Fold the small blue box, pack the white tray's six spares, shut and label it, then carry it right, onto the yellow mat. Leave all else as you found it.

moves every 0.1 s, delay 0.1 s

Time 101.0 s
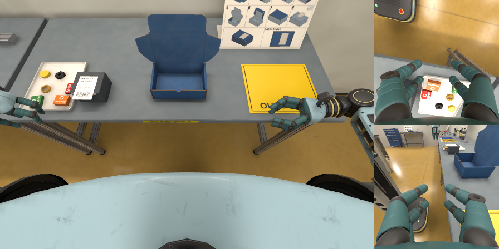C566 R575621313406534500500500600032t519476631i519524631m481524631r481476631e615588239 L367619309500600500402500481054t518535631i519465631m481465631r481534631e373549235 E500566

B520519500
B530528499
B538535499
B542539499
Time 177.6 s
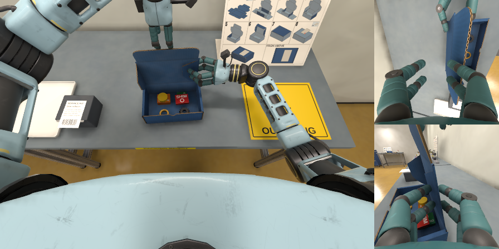C566 R505614355403514520520500598011t518483631i519510630m481514631r481490630e580606271 L483582357500598521505521402040t519527631i519471631m481471631r481528631e422552306 E500566

Rt500503499i500501500m500499499r500498500 L501526480494500500500t500503500
Rr500498500 L500531487492500500500t500504500
L500533493491500500500
R501498500t501507498i500498499m500494498r500502499 L500531497491500500500t500506500
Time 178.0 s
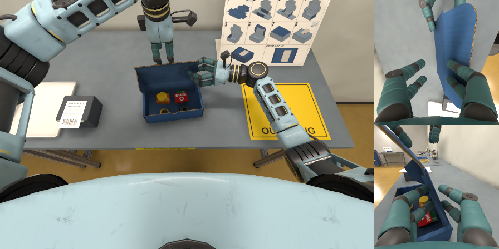C566 R505614355403514520520500598015t517480632i519511630m481517632r481488630e580606271 L483591351500599515506515401038t519526630i519471631m481471631r481528631e419554305 E500566

Ri500496499r500504499 L501525499493500500500
Rt501505499i500499500m500496499r500501500 L501518499t500509501
Rt501501500i500502501m500499500r500498501 Lt500510502r500503500
Rt501500499i500506501m500501499r500494501 Lt500511503r500504501
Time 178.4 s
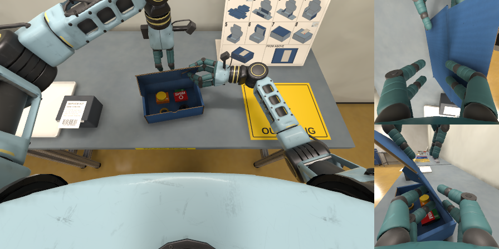C566 R505615355403514520520499598018t516475633i519509630m481519633r481490630e580606270 L483597350500600506507506400037t519524629i519471631m481471631r481527631e420557305 E500566

Rt501499499i500507501m500503499r500493501 Lt500512503r500503500
Rt503500498i500512500m500506498r500490500 Lr500501500
Rt503503498i500510500r500491500 Lt500510502r500499500
Rt503506498m500503499
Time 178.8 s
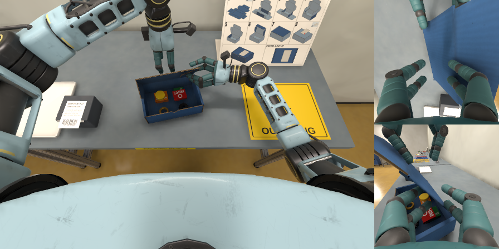C566 R505615355403514520520499598035t516468632i519519631m481524632r481481631e580606270 L483598350500600506507506400042t519530631i519471631m481471631r481530631e420557305 E500566

Rt503509498m500500499
Rt503510498m500499500
Rt502505498i500499500m500498500r500501500
Rt501509498i500488497m500488497r500511497 Lt500506501
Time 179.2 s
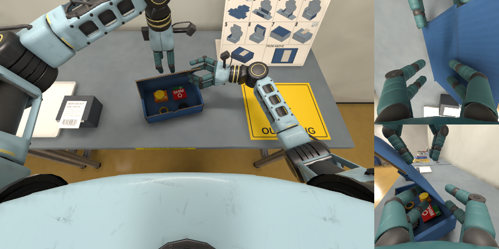C566 R505615355403515520520499598039t518468631i519523631m481525631r481476631e580606270 L483598350500600507507507400043t519531632i519471631m481471631r481529631e420557305 E500566

Rt500516496i500479493m500478493r500521493 Lt500506500
Rt500520495i500476490m500475490r500523490 Lt500505500
R502497500i500484493m500477491r500516493
R511495497498498501500i500494497m500481492r500507497
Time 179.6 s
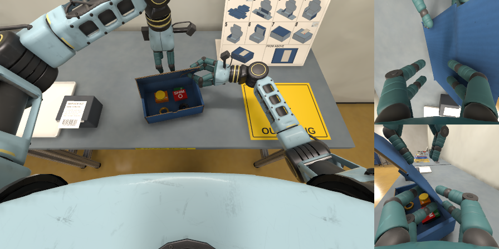C566 R505615355403514520520499598017t517469630i519503624m481518629r481497623e580606270 L483598350500600507507507400040t519527631i519471631m481471631r481529631e420557305 E500566

R522492494498496500500t501516497i500502502m500487495r500498502
R536491495498496498500t501512498i500508504m500492497r500494503 Lt499510501
R546493497498497494500t501507499i500511505m500498499r500492504
R552495494497496489500t501504500i500512505m500502501r500490504
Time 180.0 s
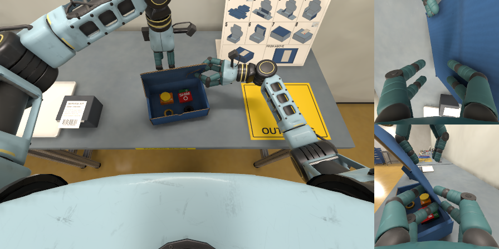C566 R513613353403516516516499599016t518472630i519504625m481516629r481495625e584605270 L483599350500600507507507400041t519529631i519471631m481471631r481529631e420557305 E500566

R552495490497493484500t501502500i500511504m500503501r500490504
R545496485497491482500t501503500i500506503m500501501r500494503 Lt500503501
R537496482497491483500t500502501i500512503m500507502r500488503 Lt500501501
R526497484498493487500 Lt500499501
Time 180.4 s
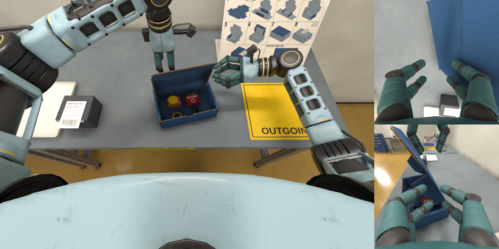C566 R529612350406533508509499600024t519475630i519515630m481518630r481485629e593599270 L483599350500600507506507400047t518535632i519471631m481471631r481529631e420558305 E500566

R518498487498495491500m500505501 Lt500498500
Lt500498500
R504499496 Lt500498499
Lt500498499
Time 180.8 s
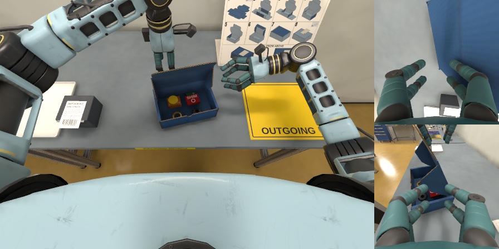C566 R535612347409542503503501600031t518476631i519524631m481524631r481477631e599595270 L483599350499600507506507400044t518532632i519471631m481471631r481529631e420558305 E500566

Lt501498499
hold
hold
R508498479501501504500t500506500i500495500m500494500r500505500 L498496510499498500500t500499500
R513498461501504509500 L498492520498494499500
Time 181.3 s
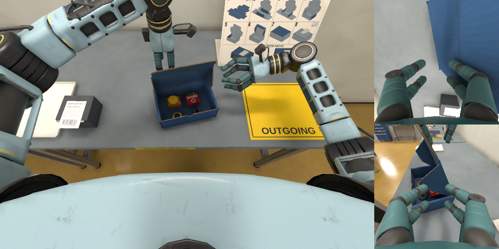C566 R535612346409542502503501600032t518476631i519524631m481524631r481476631e599595270 L483599350499600507506507400042t519529631i519471631m481471631r481529631e420558305 E500566

R506499452502511514500t500506500i500494500 L502486525497491499500
R490500455503518517500i500495500m500496500r500504500e509513428 L508479522497489499500
R469502464504523518500t500505498i500493498m500493498r500506498e494517430 L512474517497489500500
R452503472504526516500t500501500i500498500m500498500r500503500 L514472512497490500500
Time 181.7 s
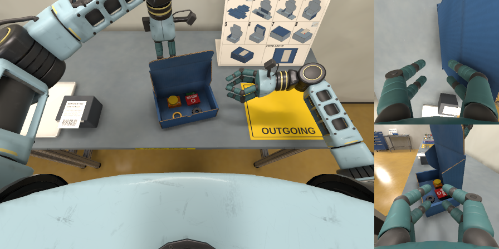C566 R536611334406530514514499599019t518483631i519518631m481518631r481481631e604598251 L483595357500600503515503401041t519529631i519471631m481471631r481529631e426555307 E500566

R442502480504526514500 L514471510498493499500
R438501486504525511500 L513472508499495499500
R437500495504524509500 L510477506
R438500504504523508500 L507483504501499500500
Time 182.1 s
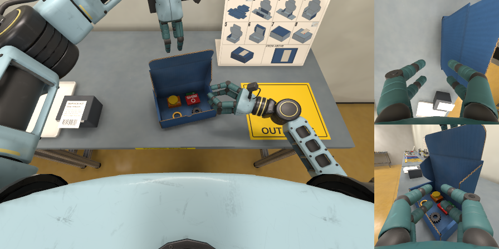C566 R519613328410514542542500591015t518484631i519516631m481515631r481484631e597605233 L488586362500600499524499403041t519529631i519471631m481471631r481529631e436549309 E500566

R442499516504520506500
R448498526503515505500
R460497533502509503500
R471498536
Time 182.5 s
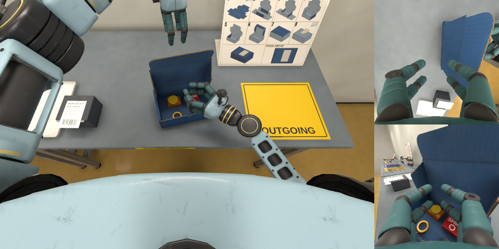C566 R500613333422505562562500578016t518484631i519516631m481516631r481484631e582612232 L490582363500600500525500403041t519529631i519471631m481471631r481529631e439546309 E500566

R482498534
R489499529
R493500521
R495500513 L500499498
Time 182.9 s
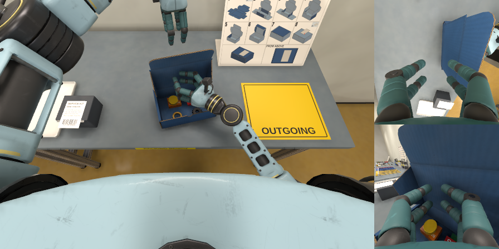C566 R493612344424504565565501576016t518484631i519516631m481516631r481484631e573615242 L490582363500600500525500403041t519529631i519471631m481471631r481529631e439546309 E500566

R497500507
hold
Ri500501500
hold
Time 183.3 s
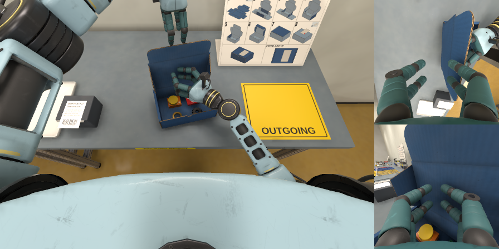C566 R492612348424504565565501576015t518484631i519515631m481516631r481484631e571615245 L490582363500600500525500403041t519529631i519471631m481471631r481529631e439546309 E500566

R500499499
hold
Ri500502500
hold
hold
R501500500i500502501
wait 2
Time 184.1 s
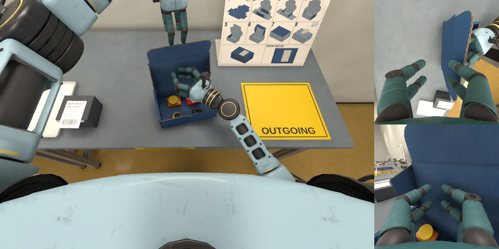C566 R492612348424504565565501576016t518484631i519516631m481516631r481484631e571615245 L491582363500600500525500403041t519529631i519471631m481471631r481529631e439546309 E500566

R500499499
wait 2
L502499491501500500500
L505500483502500501500
L507502477504500501500e486504499
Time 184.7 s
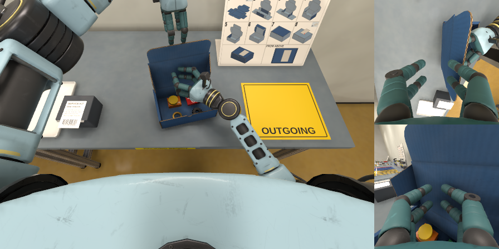C566 R492612348424504565565501576016t518484631i519516631m481516631r481484631e571615245 L491582362500600500525500403041t519529631i519471631m481471631r481529631e439546309 E500566

L507506475504500501500e484502499
Re495501500 L506511476504500501500t500501500r500501500e483500498
Ri500504502 L504515478504500501500r500502500e486502499
Ri500506503 L503519482504500501500
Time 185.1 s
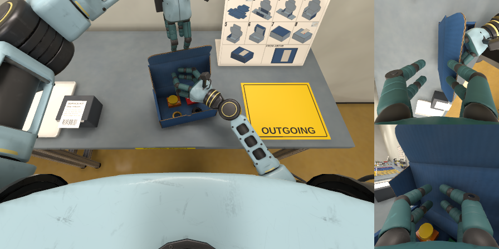C566 R492612348424504565565501576012t518484631i519512630m481516631r481484631e571615245 L493583355499600506525506403040t519528631i519471631m481471631r481527631e433547309 E500566

Ri500508503 L503522485504500501500t500503501r500503500
Ri500510503 L502525489503500501500
Ri500510503 L501526493r500505501
Ri500512504 L500523497r500506501
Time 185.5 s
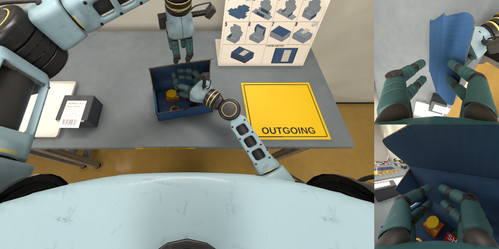C566 R492613348424504565565501576010t518484631i519511629m481516631r481484631e570616245 L494589351497599510525511404040t519527631i519471631m481471631r481526630e430549309 E500566

Ri500514504 L499519499499500500500t499505501
Ri500514504 L499513501r500506502
Ri500515504 Lr500506501
Ri500516504 Lr500505501
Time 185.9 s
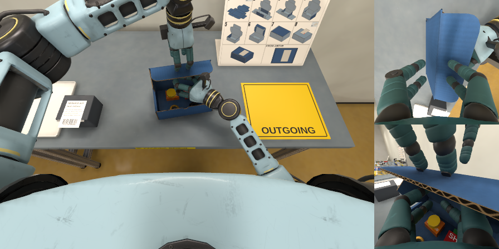C566 R492613348424504565565501576011t518484631i519512630m481516631r481484631e570616245 L494595350498599510525510404041t518529631i519471631m481471631r481529631e429552309 E500566

L499503500t500503500
Ri500517504
R500499502500501500500i500518504
R500499502i500518504 Lr500503501
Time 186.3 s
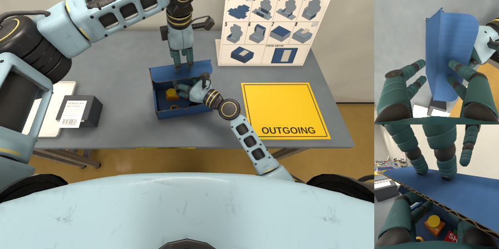C566 R492612348424504565565500576012t518484631i519513630m481516631r481484631e570616245 L494596350498600510525510404042t518530631i519471631m481471631r481530631e430553309 E500566

Ri500519504
hold
Ri500519504 Lt500501501
hold
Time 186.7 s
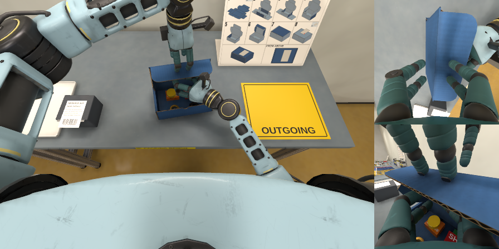C566 R492612348424504565565500576015t518484631i519515631m481516631r481484631e570616245 L494596350498600510525510404043t518530631i519471631m481471631r481529631e430553309 E500566

Ri500517503
hold
Lr500503500
Ri500513502
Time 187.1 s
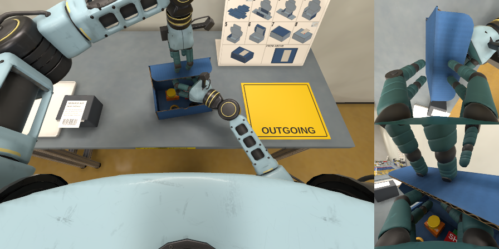C566 R492612348424504565565500576019t518484631i519519632m481516631r481484631e570616245 L494596350498600510525510404041t518529631i519471631m481471631r481530632e430553309 E500566

Lt501503500r500502500
Ri500510502 Lr500498500
Ri500508501
Ri500507501 Lt500502500r500497499
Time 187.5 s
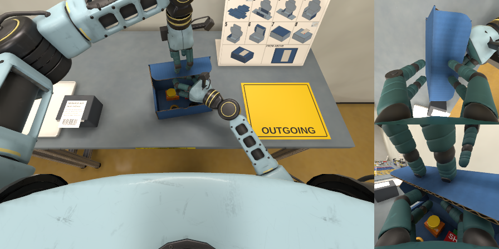C566 R492612348424504565565500576022t518484631i519522633m481516631r481484631e570616245 L494596350498600510525510404042t519529631i519471631m481471631r481532632e429553309 E500566

Ri500505501 Lr500497499
Ri500504501
Ri500503501
Ri500502500
Ri500501500
Ri500500499 Lt500501501r500500501
Ri500499500
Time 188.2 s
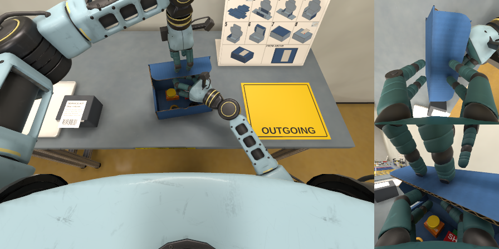C566 R492612348424504565565501576021t518484631i519521632m481516631r481484631e570616245 L494596350498600510524510404043t519530631i519471631m481471631r481529631e429553308 E500566

Ri500499500 L500501500498501500500t500499500i500503499m500502500r500498500
Ri500498500 L500503501493502499500t500492498i500512497m500511497r500489497
Ri500498500 L500504501488503498500t500485496i500522494m500521494r500479494
Ri500497500 L500505502486503497500t500481495i500526491m500526491r500474491
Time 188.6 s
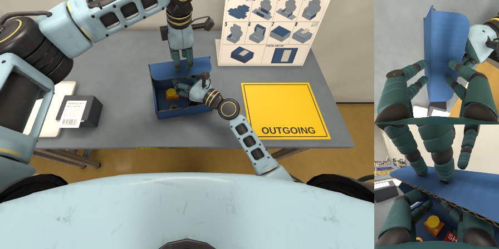C566 R492612348424504565565501576019t518484631i519519632m481516631r481484631e570616245 L494596350499600505523505403033t519527630i519478630m481477630r481524630e430553309 E500566

R503501491t500493500i500505500m500507500r500493501 L500505502485503496500t500487497i500515495m500516495r500483495
R509504473i500507500r500493500 L500505502484503496500t500495500i500506499m500506500r500496500
R519506460500497499500t500491500i500512500m500509500r500491500 L500504501486503497500t500505502i500492503m500492503r500510504
R533507458499491498500t500488500i500513500m500513500r500487500 Lt500506503i500489504m500490504r500511504
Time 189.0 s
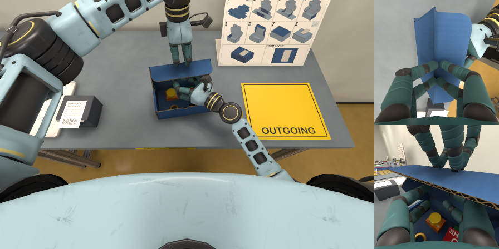C566 R494613343424504565565501576028t518478631i519522631m481521631r481479631e571616242 L495597350503599487519486403003t519514627i519495625m481494626r481507626e435554309 E500566

R545506466498486497500 Lt500506502i500487504m500488504r500510503
R553504477498483497500 Lt500504501i500491502m500491502r500508502
R557503487498480496500 Lt500503501i500493502r500506502
R559504498498476495500 L499501500500500500500t500502501i500495501m500495501r500505501
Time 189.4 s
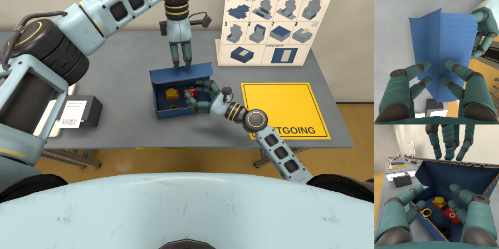C566 R508616333416509553554500584049t518467631i519533631m481532631r481468631e588610235 L495598350504598481518481403025t519522630i519482629m481481630r481518629e437554309 E500566

R558507508498472494500 Li500496501r500504501
R556512519498468493500 Lm500497501r500503501
R546517528498465492500 Lt500502501i500496501m500496501r500505501
R528521534499464492500 Lt500502501m500496501
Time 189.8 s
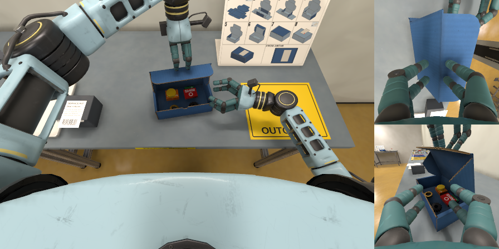C566 R527620335404517523524500597050t518467631i519533631m481533631r481467631e597605245 L495598350504598481518481403031t519524631i519477631m481477630r481522631e437554309 E500566

R511520532499470493500 Lt500502500r500505500
R501512521500481495500 Lt500502500r500502500
L499500498i500499500
hold
